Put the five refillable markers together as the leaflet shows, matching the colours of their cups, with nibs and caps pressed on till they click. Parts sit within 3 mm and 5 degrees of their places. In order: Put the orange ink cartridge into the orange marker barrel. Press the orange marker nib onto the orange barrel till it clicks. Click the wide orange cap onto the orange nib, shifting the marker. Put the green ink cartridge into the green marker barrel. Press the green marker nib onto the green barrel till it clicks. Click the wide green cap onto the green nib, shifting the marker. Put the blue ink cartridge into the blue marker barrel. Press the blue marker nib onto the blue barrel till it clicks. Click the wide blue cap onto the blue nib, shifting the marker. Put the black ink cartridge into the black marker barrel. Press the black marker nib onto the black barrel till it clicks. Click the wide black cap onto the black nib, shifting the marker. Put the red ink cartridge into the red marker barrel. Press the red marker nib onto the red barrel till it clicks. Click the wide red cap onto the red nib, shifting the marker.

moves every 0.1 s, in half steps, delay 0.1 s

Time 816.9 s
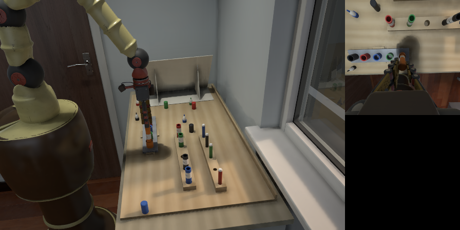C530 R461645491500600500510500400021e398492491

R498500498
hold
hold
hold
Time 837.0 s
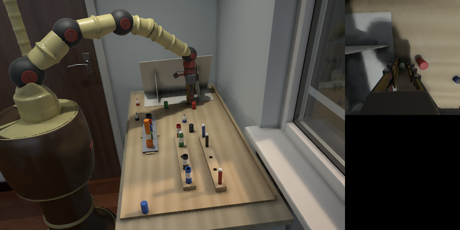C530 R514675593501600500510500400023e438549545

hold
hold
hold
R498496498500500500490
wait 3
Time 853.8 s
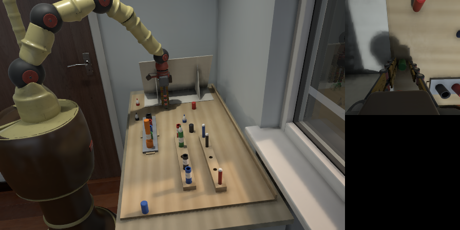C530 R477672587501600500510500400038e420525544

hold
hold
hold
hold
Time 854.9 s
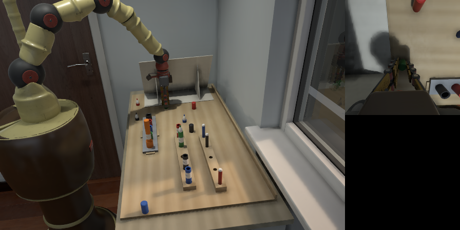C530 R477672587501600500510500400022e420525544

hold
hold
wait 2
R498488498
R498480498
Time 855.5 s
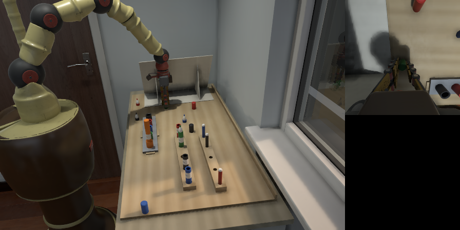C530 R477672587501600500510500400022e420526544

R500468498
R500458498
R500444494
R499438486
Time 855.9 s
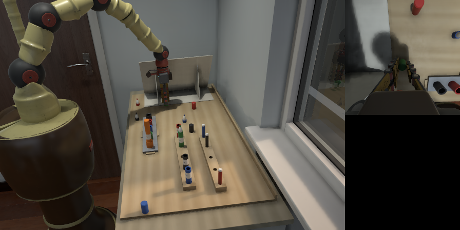C530 R478667587501600500510500400022e419522542

R503438462
R508446438
R515456421
R517464417
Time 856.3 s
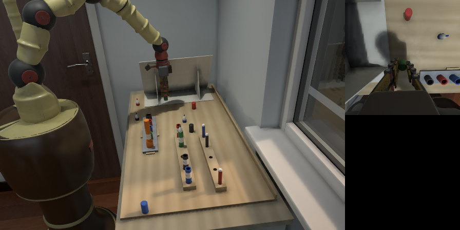C530 R479655580501600500510500400022e415514536

R515468415
R513468416
R513468414
R515470413
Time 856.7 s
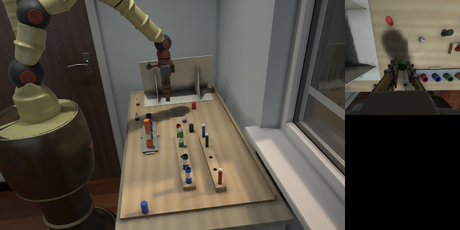C530 R482649562501600501510501400022e414507526

R515474413
R513476412
R513476412
R513474412
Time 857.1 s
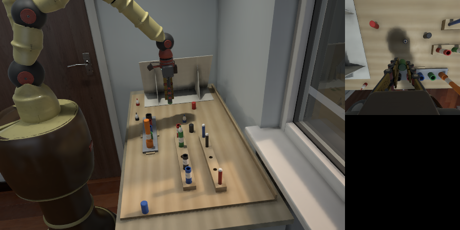C530 R486644545501600501510501400022e414503516

R513476412
R513474412
R515478413
R517478413
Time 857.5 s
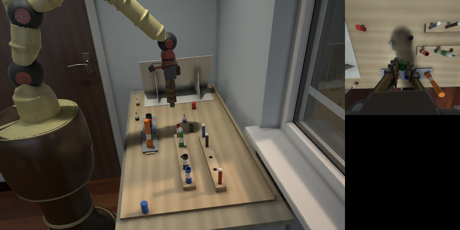C530 R489639526501600501510500400022e413500507

R515482411
R515484411
R515488411
R515492413
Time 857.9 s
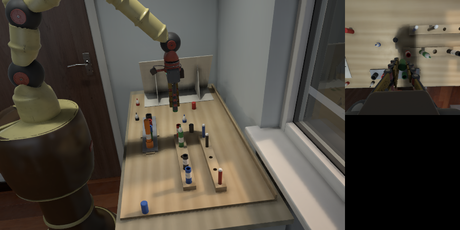C530 R493636508501600501510501400022e413499498

R511496418
R509498428
R506504444
R506510458
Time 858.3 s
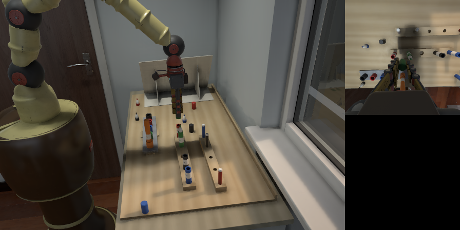C530 R496635491501600501510500400022e414500491

R503512472
R503510484
hold
hold
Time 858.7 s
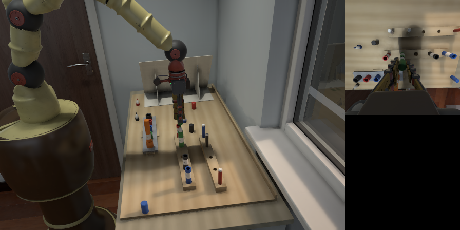C530 R497638485500600500510500400022e417501488

hold
hold
hold
hold
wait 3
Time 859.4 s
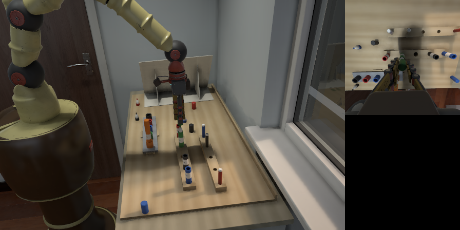C530 R497638485501600500510500400022e417502488

R498498500
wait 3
R496502500
R494506502
R494510502
R498512500
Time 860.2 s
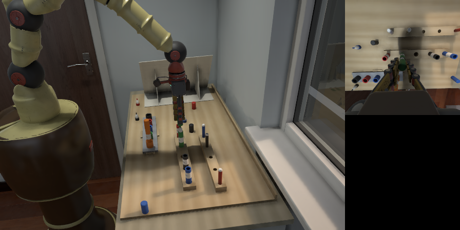C530 R497640485501600500510500400022e417502488

R498514500
R498516500
R496514500
R498512498
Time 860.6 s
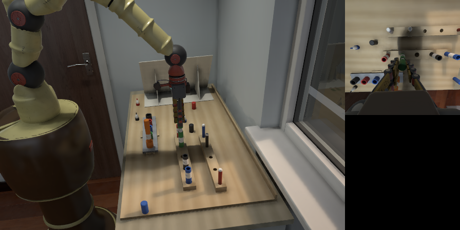C530 R497643485501600500510500400022e419504488

R498508498
R498506500
hold
hold
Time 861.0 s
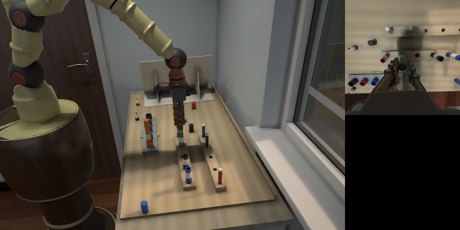C530 R497646485501600500510500400022e420505488

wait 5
R498498498
R498500498
R498502498
R498504498
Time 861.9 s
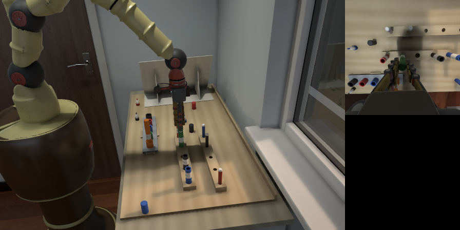C530 R497646485501600500510500400022e420505488

R498504498
R498506500
R498506500
R496506500
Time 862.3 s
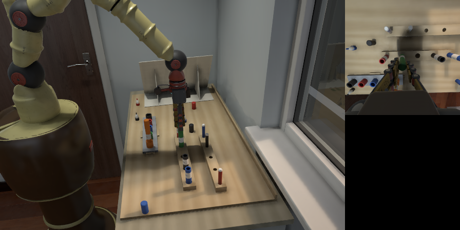C530 R497647485501600500510500400022e421506488

R496508500
R496512500
hold
hold
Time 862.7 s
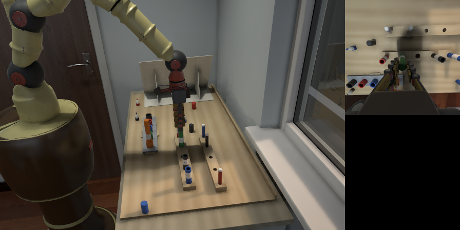C530 R497648485501600500510500400022e421506488

hold
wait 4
R494504498
R496498498
R496494500
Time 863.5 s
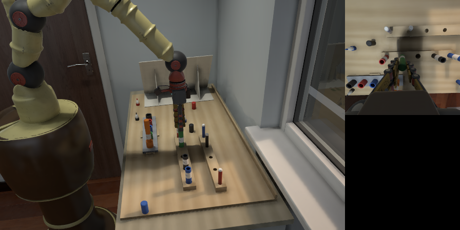C530 R497648485501600500510500400022e421506488

R496488500
R496484500
R498482500
hold
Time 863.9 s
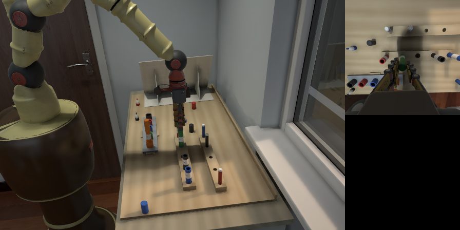C530 R497647485501600500510500400022e420505488

R498494498
hold
hold
hold
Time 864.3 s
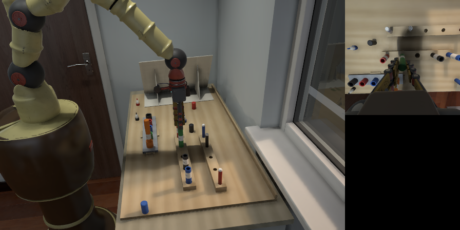C530 R497646485501600500510500400022e420505488

hold
R498496500
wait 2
R498488500
R498480500
R498468500
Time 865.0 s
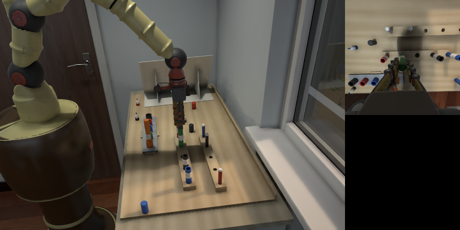C530 R497645485501600500510500400022e420505488

R496458500
R486448505
R471448515
R453462526
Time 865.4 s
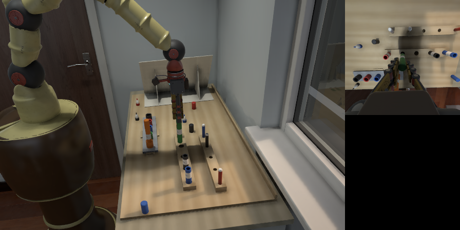C530 R494635486501600500510500400022e413499489

R435482536
R426496539
R426498539
R428496539
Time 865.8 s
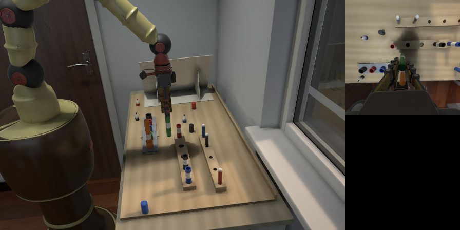C530 R482633493501600499509499400022e405494492

R429494537
R433496536
R437498532
R449500528
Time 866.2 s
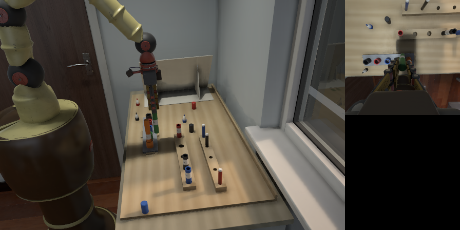C530 R466633502501600499510499400022e393489496

R459504520
R469508513
R482508507
R490504502
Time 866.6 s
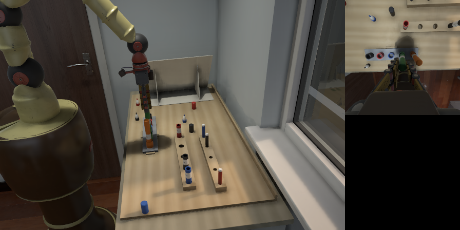C530 R460635506501600500510500400022e390488497

hold
R498496498
hold
hold
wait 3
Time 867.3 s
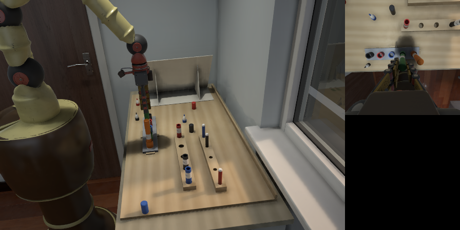C530 R459635506501600500510500400022e390488497

hold
R498498496
hold
hold
R498496498
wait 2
R498500498
R500502498
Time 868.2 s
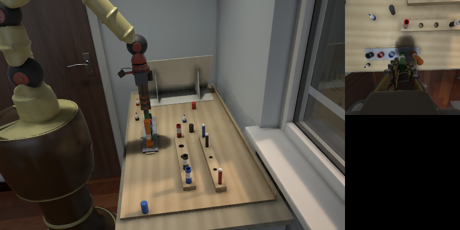C530 R459635506501600500510500400022e390488497

R500504496
R498506496
R496508498
R496510498
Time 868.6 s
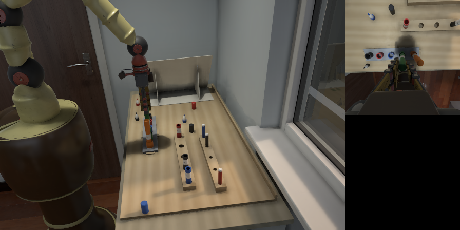C530 R460637506501600500510500400022e392489497

R498512498
R498516498
R498516498
R498516498
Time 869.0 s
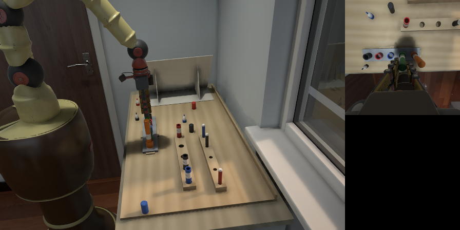C530 R460640506501600500510500400022e394490497

R498512498
R498510498
R498508498
R498506498
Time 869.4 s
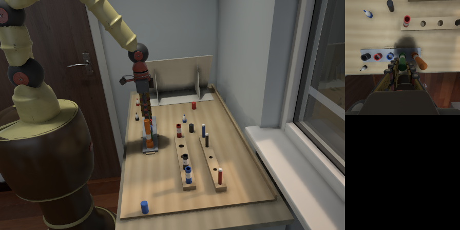C530 R460644506501600500510500400022e396492497

R498504498
R498502498
hold
hold
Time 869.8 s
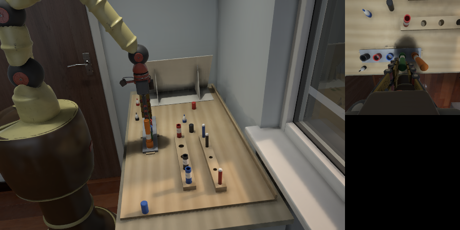C530 R460645506501600500510500400022e397492498

hold
hold
hold
hold
hold
R498498498500500500515
R498498498500500500512
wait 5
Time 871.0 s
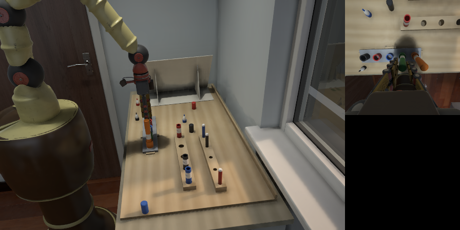C530 R460645506501600500510500400030e397492498

hold
hold
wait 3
R498490498
R498482498
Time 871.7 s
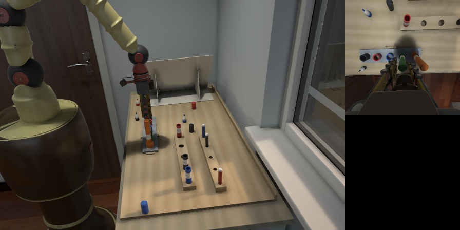C530 R460645506501600500510500400034e397492498

R498468496
R498458496
R502446498
R508442496
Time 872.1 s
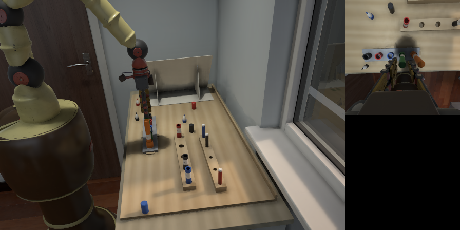C530 R460638506501600500510500400034e393490497

R536452493
R564470490
R582494489
R589506487
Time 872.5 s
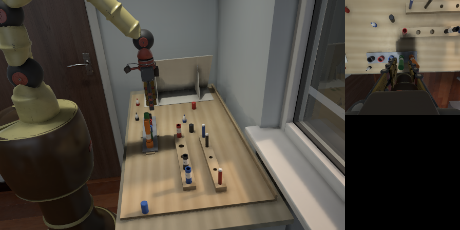C530 R469630505501600500510500400034e393488496

R584512489
R584510489
R582508489
R584510489
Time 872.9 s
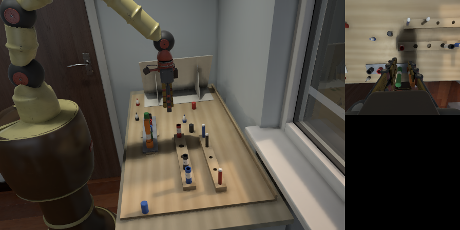C530 R488633503500600500510500400034e407495496

R584512489
R586512489
R584512489
R582514489
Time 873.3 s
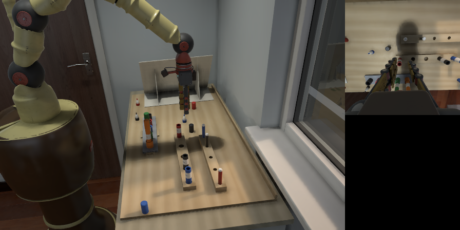C530 R506636501500600500510500400034e420504496

R572530489
R560546490
R538558493
R520558497
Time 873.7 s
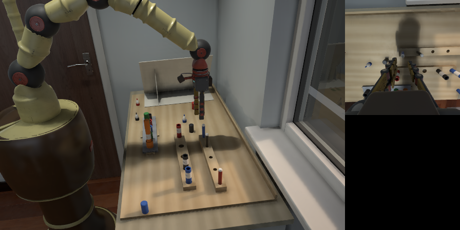C530 R521644499499600500510500400034e433515495

R506552498
R500542498
R498528500
R496518500
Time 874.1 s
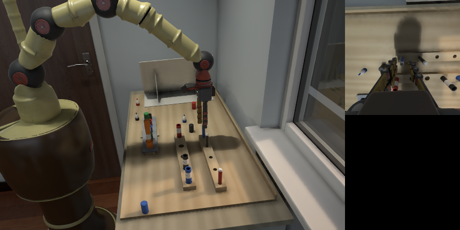C530 R523655499500600500510500400034e438523495

R498506500
R498500498
hold
hold
hold
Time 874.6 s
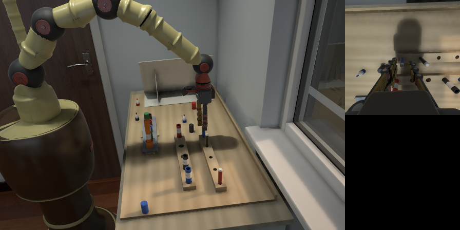C530 R523657499501600500510500400034e439524495

hold
hold
R498496500500500500475
R498496502
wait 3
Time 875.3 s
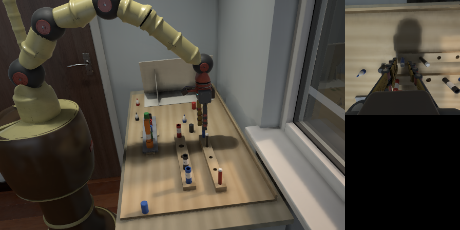C530 R523657499500600500510500400028e439524495

hold
hold
R498496498500500498495
hold
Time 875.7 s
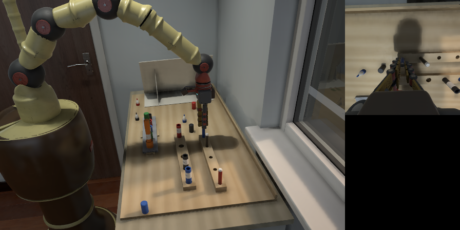C530 R523657499501600500510500400012e439524495

hold
hold
R496490500
R496478498
R498462498
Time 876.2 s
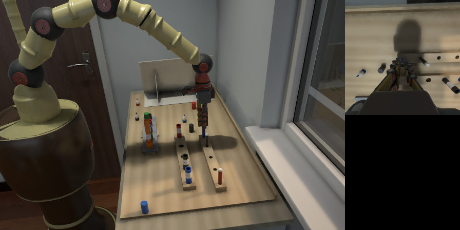C530 R523656499501600500510500400012e438524495

R498450498
R498434500
R498422500
R498414496
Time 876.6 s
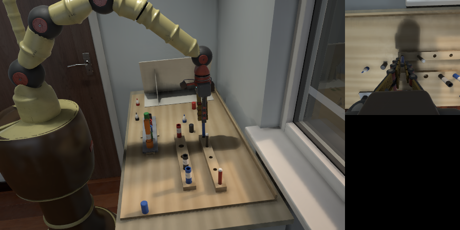C530 R523645499502600500510500400012e434516495

R495416484
R486438455
R479466429
R475490415
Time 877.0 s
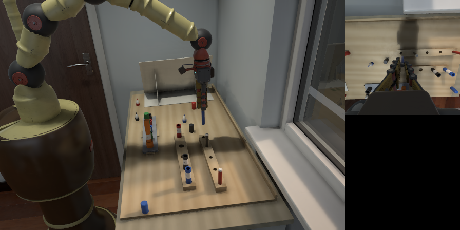C530 R522631495502600499510499400012e429510493

R473498413
R471498413
R469498413
R469498413
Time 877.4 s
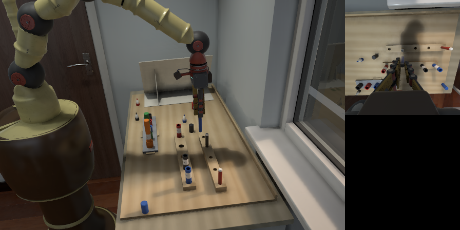C530 R517630478501600500510500400012e426507485

R473496415
R471496415
R471498415
R471498413
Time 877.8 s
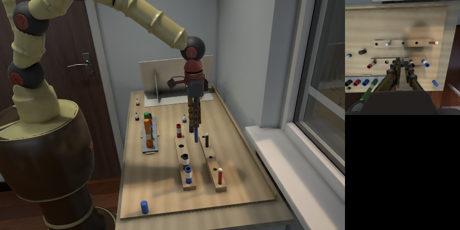C530 R510631457501600500510500400012e422506475

R471498415
R471498419
R473498425
R478500439
